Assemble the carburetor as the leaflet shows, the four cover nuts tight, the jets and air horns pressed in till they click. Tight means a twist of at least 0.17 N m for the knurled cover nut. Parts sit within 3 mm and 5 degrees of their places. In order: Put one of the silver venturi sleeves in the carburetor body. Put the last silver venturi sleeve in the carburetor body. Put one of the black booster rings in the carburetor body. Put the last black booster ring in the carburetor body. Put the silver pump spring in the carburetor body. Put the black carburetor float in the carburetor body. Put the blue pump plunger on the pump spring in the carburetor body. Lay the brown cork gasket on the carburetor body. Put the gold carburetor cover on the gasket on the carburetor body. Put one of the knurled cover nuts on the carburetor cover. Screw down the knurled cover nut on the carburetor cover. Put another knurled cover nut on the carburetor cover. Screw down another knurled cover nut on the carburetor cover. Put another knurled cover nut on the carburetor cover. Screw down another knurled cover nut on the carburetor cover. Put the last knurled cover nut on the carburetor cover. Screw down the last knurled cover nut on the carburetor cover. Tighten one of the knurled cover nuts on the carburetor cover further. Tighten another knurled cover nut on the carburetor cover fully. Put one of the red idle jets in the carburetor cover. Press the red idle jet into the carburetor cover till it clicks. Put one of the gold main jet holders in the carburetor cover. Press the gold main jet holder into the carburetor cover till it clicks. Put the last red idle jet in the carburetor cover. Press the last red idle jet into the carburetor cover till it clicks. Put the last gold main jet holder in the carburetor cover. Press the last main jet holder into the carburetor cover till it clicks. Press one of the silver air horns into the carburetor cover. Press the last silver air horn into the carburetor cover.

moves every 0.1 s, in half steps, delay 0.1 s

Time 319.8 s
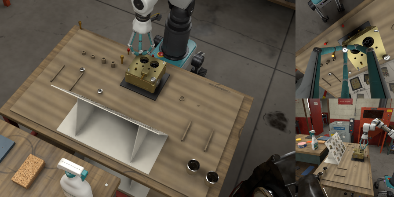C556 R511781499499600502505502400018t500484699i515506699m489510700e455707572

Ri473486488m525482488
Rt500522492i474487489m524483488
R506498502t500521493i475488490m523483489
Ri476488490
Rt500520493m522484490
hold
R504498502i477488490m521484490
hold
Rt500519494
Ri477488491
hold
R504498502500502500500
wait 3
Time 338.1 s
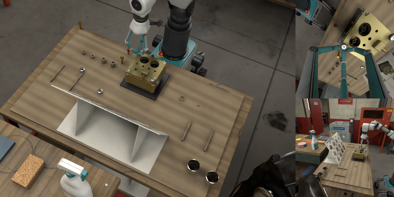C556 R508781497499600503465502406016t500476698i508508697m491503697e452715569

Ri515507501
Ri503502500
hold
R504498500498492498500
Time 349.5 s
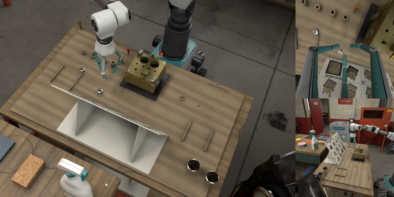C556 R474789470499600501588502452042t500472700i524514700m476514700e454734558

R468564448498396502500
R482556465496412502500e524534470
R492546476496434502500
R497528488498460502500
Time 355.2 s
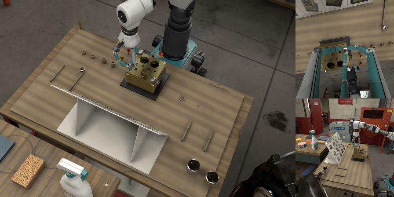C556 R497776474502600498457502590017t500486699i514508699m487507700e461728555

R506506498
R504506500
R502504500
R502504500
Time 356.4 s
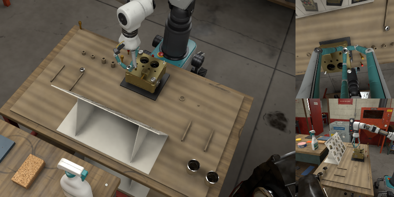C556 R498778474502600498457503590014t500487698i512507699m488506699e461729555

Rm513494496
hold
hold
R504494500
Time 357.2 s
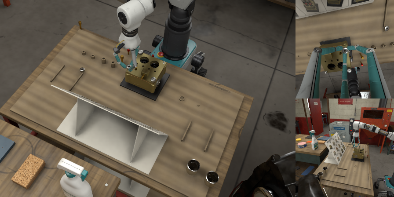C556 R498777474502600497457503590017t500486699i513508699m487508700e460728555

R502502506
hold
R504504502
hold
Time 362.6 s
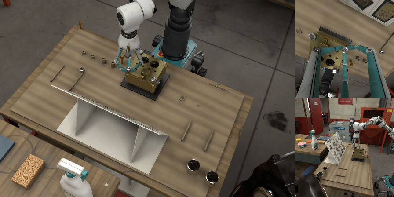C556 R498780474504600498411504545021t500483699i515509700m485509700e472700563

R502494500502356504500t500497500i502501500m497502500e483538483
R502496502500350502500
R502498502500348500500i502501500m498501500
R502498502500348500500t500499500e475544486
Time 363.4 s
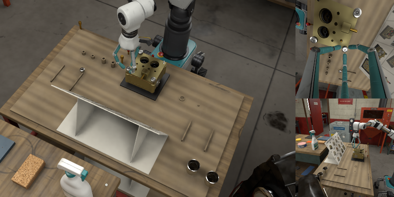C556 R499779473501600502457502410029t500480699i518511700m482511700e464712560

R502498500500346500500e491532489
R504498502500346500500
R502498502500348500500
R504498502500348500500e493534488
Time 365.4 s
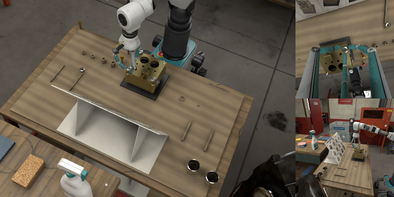C556 R498779474502600498453502588028t500480699i518511700m482511700e460731555

Rt500504500i496497500m505497500
Rt500504500i497498500
Rt500502499i497498499m504498499
Rt500506497i491495496m509495496
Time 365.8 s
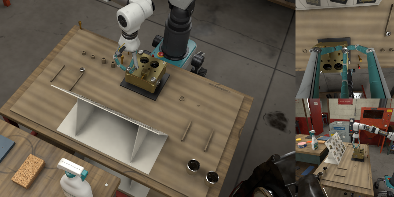C556 R498781474502600499446502584018t500484698i513508699m486508699e460732555

Rm509494496
Rt500506498
Rm509495497
R504496500500510502500i491495497m510495496
R504496502500552502500
R504496502500600500500t500507499m510494496e502492500
R502496502500636500500t500507498i490495496
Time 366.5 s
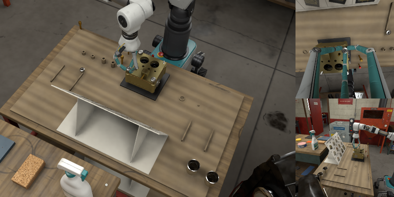C556 R498781474501600499458502591018t500484698i514507699m487509699e460731555

R502498502500654500500e500482506
R504498504500662500500i488495496m510492496
R504498504500664500500t500508497i487495495m511491495e500480506
R504498504500664500500
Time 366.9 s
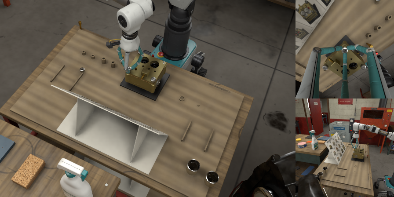C556 R498781475500600498538502592018t500484698i513507699m487508699e460728556

R504498504500664500500e504476504
R504498502500664500500
R504496502500666500500
R504498502502666500500e510478501
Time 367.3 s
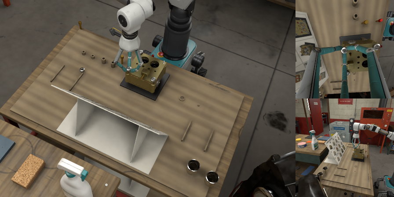C556 R499781475498600498596502528017t500484698i512507698m486507699e460725557

R506496500502666500500
R506496502500664500500e512472501
R506496500500664500500i489495497m513493496
R504496502500664500500e510472505
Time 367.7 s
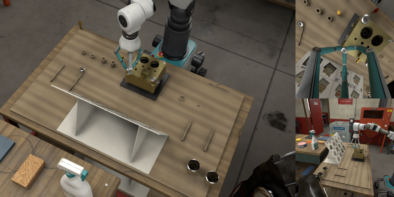C556 R500781474498600501581502442017t500484698i512507698m486507699e462720558

R504496500500666500500
R504496500500666500500e514470505
R504498500500666500500
R502498500500666500500e516466507
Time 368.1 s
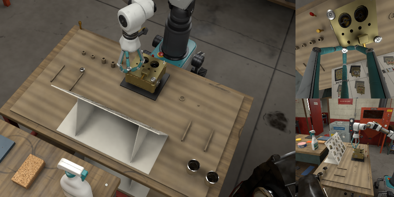C556 R500781473499600502505502400017t500484698i512507699m486508699e463715559

R502498502500666500500
R502498502500664500500e520464507
R502498500500664500500
R502498500500664500500t500507498i489493495m513492494e525464508
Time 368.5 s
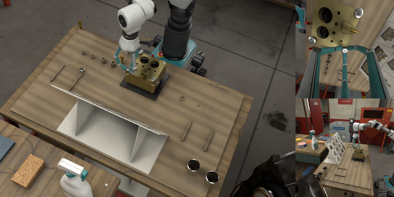C556 R499781473502600502425503434017t500485698i512508699m486508699e466709560

R502498500500666500500
R502498502500666500500e530462506
R502496502500658502500t500505499i491496497m509493497
R502494502500616502500t500502499i497499499m503498499
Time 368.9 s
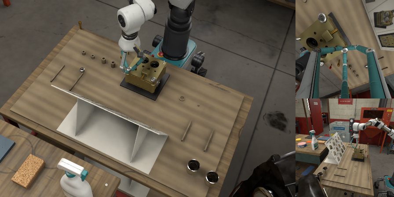C556 R498781473503600501402503518017t500485698i513507699m487508698e471703562

R502490502500560500500t500499500i500501500m499500500
R502488502500482500500i501501500m499501500
R502486502500418500500t500498500i501501500m498500500e484524493
R502490502500376500500e477534489
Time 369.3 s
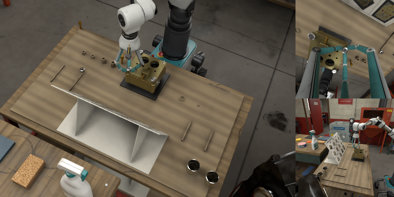C556 R498780474503600500410502544021t500483698i515508699m486510699e471702562

R502494500500358500500e475538492
R504496500500352500500t500501500
R504498502500348500500t500500501i502501500m499501500e477542487
R504498500500348500500t500499501m498501500
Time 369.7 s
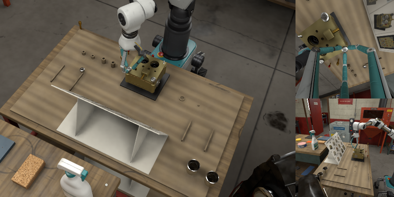C556 R499779473502600502405502470023t500483698i515509699m484509699e468707561

R502496502500348500500t500498500
R502498502500348500500t500498500e481538491
R502498502500348500500i501501500
R502498500500346500500t500499501
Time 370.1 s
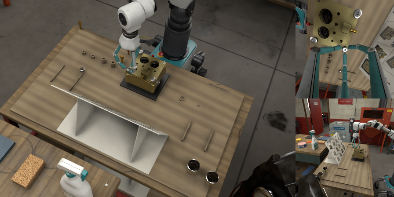C556 R499779473500600502458502409027t500480699i517510699m483510699e464713560

R504498502500346500500e489536489
R502498500500346500500m499500500
R502498500500348500500
R502498502500348500500e495532486
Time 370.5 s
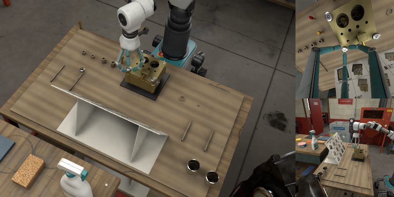C556 R500779474499600502539502408028t500479700i518511699m482510699e462718558

R502500502500348500500
R504498502500348500500e497526490
R504498502500348500500
R504498502500348500500
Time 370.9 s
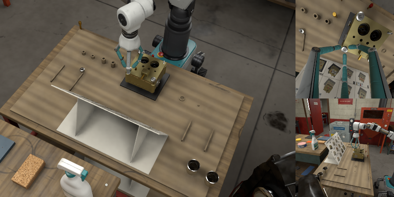C556 R500779475498600500594502467029t500479700i518511699m482510699e461722557

R504498502500346500500e499526490
R502498502498346500500
R502496502498346500500
R502498502498348500500e499522490
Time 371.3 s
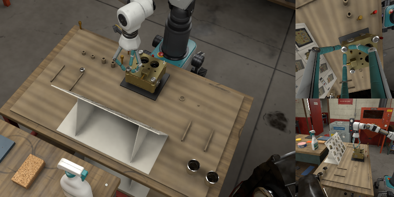C556 R499779475499600499588502548029t500479700i518511699m482510699e460726556

R502498502500348502500e502514494
R504498500500348502500e504498500
R504498502500348500500e504498498
R502498500500348500500
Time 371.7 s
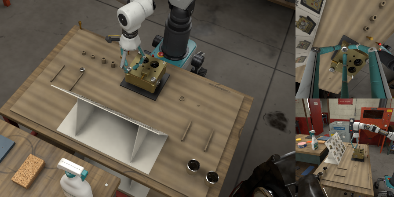C556 R498779475500600498524502597029t500479700i518511699m482510699e461727556

R502500500500354500500e500514496
R502506500500392500500
R504510502500436500500t500503500i498499501m502499501
R504510502t500505500i497498501m504498501
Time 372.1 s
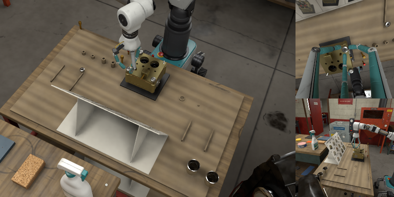C556 R498780474502600499454502589029t500480700i518511699m482510699e460729555

Rt500505500i496498500m504498500
Rt500501499i498499499m502499499
Rt500505498i493496497m506496497
R502498502500502500500t500506498i492495497m508495497
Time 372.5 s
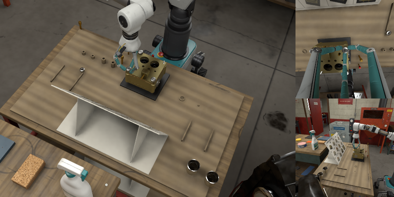C556 R498781474502600499447502585019t500485699i515509699m487508699e460729555

Ri493496498m506496498
Rt500506499i492495498m507496498
Rt500507498i491495497m508495497
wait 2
R502498502500508500500
R502498500500550500500
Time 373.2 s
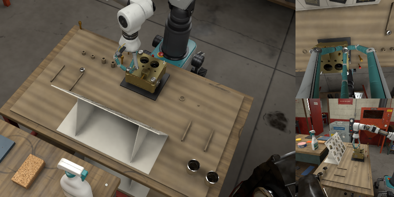C556 R498781474502600499448502585018t500485699i514508699m487507699e460729555

R502498500500598500500e502488504
R502498500500636500500
R502496500500654502500
R502498500500662502500t500507498i490494497m509494497e506484502
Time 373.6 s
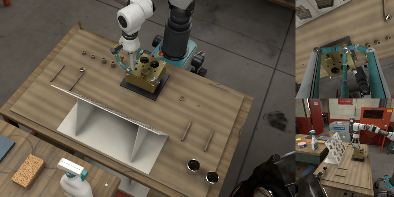C556 R498781475501600498496502600018t500485699i514508699m487508699e460727556

R502496500500664502500t500509497i489494496m510493496
R500496500500666500500i487493496m512492496e504478506
R500498500500666500500t500510497i486493495
R500496500500666500500e508472505
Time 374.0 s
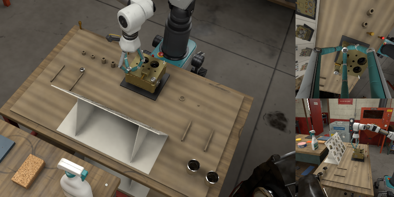C556 R499781475499600498575502566017t500486699i514508699m487508699e461724557

R502496502500664500500i486492495m512492495
R502496502500664500500e509470507
R502496502500664500500
R500498502500666500500e509470509
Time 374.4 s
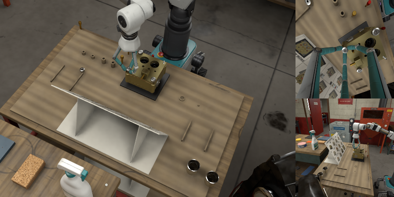C556 R499781474498600500598502482017t500486699i514508699m487508699e462719558

R500498502500666500500
R502498504500666500500e514466507
R502498504500664500500
R502498504500664500500e518464507
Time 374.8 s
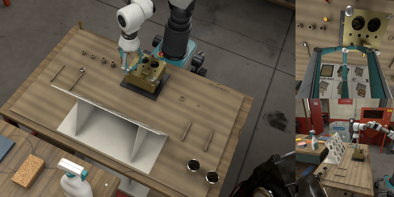C556 R499781474499600502547502412017t500486699i514508699m488508699e464713560

R502498504500664500500
R502498502500666500500
R504498502500666500500e526466502
R504498502500666500500
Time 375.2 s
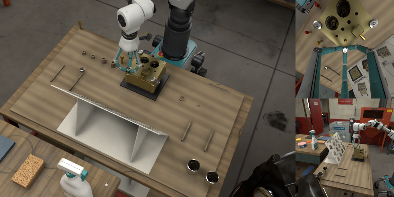C556 R499781474501600502460502408017t500486699i515508699m488508699e467707561

R504498502500664500500e534460504
R504498502500664500500
R504498502500664500500e542458505
R504498502500666500500
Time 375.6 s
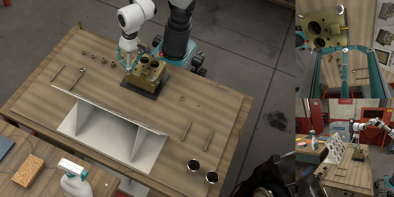C556 R498781474502600501403503474017t500486699i514508699m488508699e472701563

R504496502500658500500t500507498i489495497m509493497
R504494502500616502500t500502499i496498499m503498499
R502490500500560502500t500499500i500501500m499500500
R502488502500482500500t500499500i501501500m499501500e500506494
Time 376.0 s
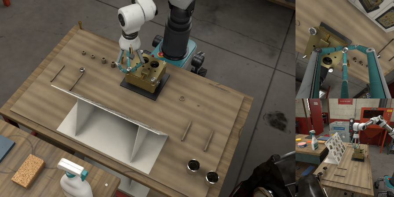C556 R498781474503600499413502549019t500484699i515508700m488508699e477696563

R502486502500418500500t500499500i501501500m498501500e480522493
R502490502500376500500t500498500i502501500m498501500e469532492
R502494500500358500500t500498500m498501500e463544486
R502498500500350500500
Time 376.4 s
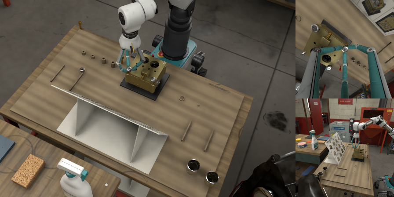C556 R498779474502600500401502511024t500482699i517510700m485509699e474699563

R502498500500348500500t500498500m498501500e465548486
R502498500500348500500
R502498500500348500500e475542488
R502498500500348500500t500499500
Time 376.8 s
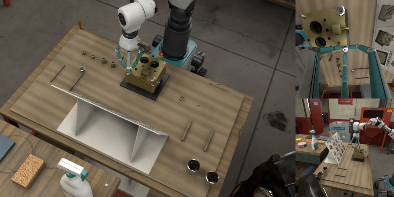C556 R499779473501600502424502435027t500480699i518510700m483510699e468705562

R502498502500348500500m499500500e479540485
R502498502500348500500
R502498502500346500500e485538487
R502498502500346500500
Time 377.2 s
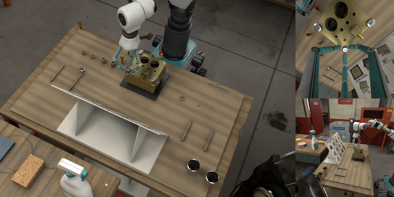C556 R500779474500600502497502400028t500479699i518510700m482510699e465711560

R502498500500346500500
R502498500500348500500e487540489
R502498500500348500500
R502498502500348500500e491530493
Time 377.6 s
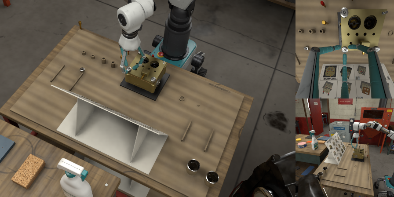C556 R500779474498600501573502431028t500479699i518510700m482510699e462717559

R502498502500346500500
R502498500500346500500e495530490
R502498500498346500500
R502498500498348500500e495528490
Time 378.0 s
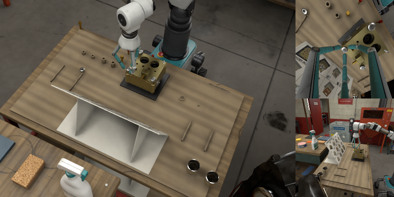C556 R499779475498600500600502508028t500479699i518510700m482510699e461721557

R504498502498348500500
R504498502500348502500e499524492
R504498502500346502500
R504498500500346502500
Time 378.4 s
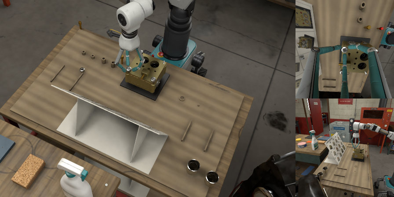C556 R498779475499600498561502579028t500479699i518510700m482510699e461725556

R502498500500346500500e499524492
R502500500500348500500
R502498502500356500500
R502504502500394500500
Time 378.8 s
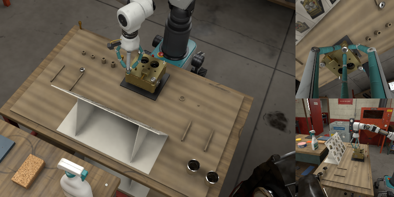C556 R498779475501600498483502598028t500479699i518510700m482510699e460729555

R504510502500436500500t500502500i497499499m502499500
Rt500504500i495498499m503498500
R502504502t500504500i495498500m503498500
R502502502500498500500t500504500i497498500m503498500
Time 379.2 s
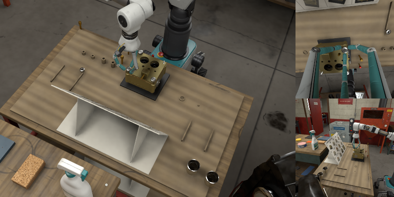C556 R498781474502600499448502585022t500482699i515509699m484509699e460731555

Rt500501500i500499500m500500501
Rt500504499i495497498m505497499
Rt500507497i490495496m509495496
hold
Rt500508498i490495497m509495497
Rm508495497
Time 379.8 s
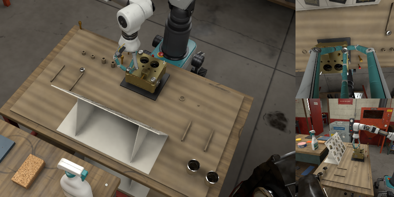C556 R498781474502600499448502585018t500484699i513507699m487508699e460731555

hold
Rm508495498
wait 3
R502498502500510500500e500496502
R502498502500550500500e502490502
R504498502500598500500
R504498502500636500500e502484504
R504498502500656500500t500509497i489495496m509494496
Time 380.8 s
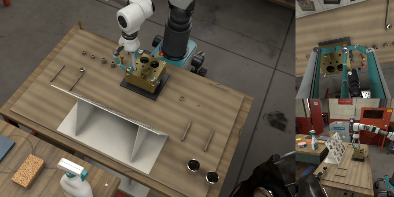C556 R498781475502600498476502597018t500484699i513507699m487508699e460729556

R504498502500662502500i488494496e504482504
R504498502500664502500t500510497i486493496m511493496
R504498502500664500500t500511497i486493495m512492496e506476504
R504498502500664500500
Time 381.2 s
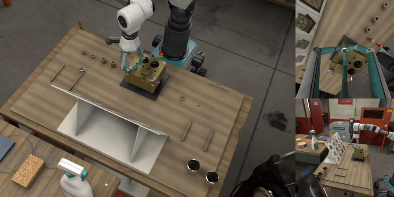C556 R498781475499600498559502581017t500484699i513507699m487508699e460726557

R504498502500666500500e506476506
R504498502500666500500
R504498500500666500500e510474503
R504498500500664500500
